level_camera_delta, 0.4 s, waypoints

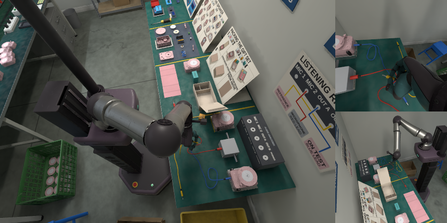R 49 887 297, 43 90 4, -41 23 -88, 0, tips 18 34 106, 19 52 108, 7 44 66, -10 42 58, -22 41 53. Base. Camera 997, -10 87 49, 99 11 0

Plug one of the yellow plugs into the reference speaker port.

R533523605524461496500t500504498i501496498m500500500r500500500l501500501
